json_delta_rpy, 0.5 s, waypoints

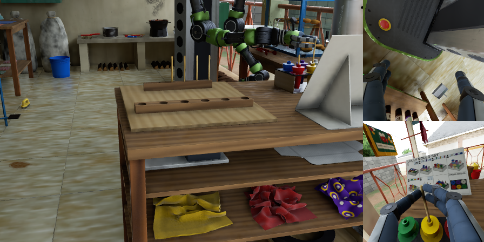R 759 -106 992, 98 -18 -4, -18 -98 -11, 3, tips 0 -12 145, 12 7 147, -12 10 147. L 37 206 525, -38 -14 -91, -86 -31 41, 126, tips 0 75 145, 12 -74 147, -12 -74 146. Base. Camera 1647 -1392 1179, -76 55 -33, 59 81 1

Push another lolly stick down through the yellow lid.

{"right": {"position": {"x": -0.4, "y": -0.4, "z": -57.8}, "rotation": {"roll": -0.3, "pitch": 0.1, "yaw": 0.0}, "grip": 0.00, "thumb": {"thumb_x": 0.0, "thumb_y": 2.8, "thumb_z": -0.7}, "index": {"index_x": 0.0, "index_y": -3.0, "index_z": -1.1}, "middle": {"middle_x": 0.0, "middle_y": -2.0, "middle_z": -1.1}}, "left": {"position": {"x": 0.1, "y": -0.2, "z": 0.1}, "thumb": {"thumb_x": 0.0, "thumb_y": 0.1, "thumb_z": 0.0}, "index": {"index_x": 0.0, "index_y": 0.1, "index_z": 0.1}, "middle": {"middle_x": 0.0, "middle_y": -0.1, "middle_z": -0.1}}, "base": {"forward": -0.1, "left": 0.1, "turn_left": 0.0}}
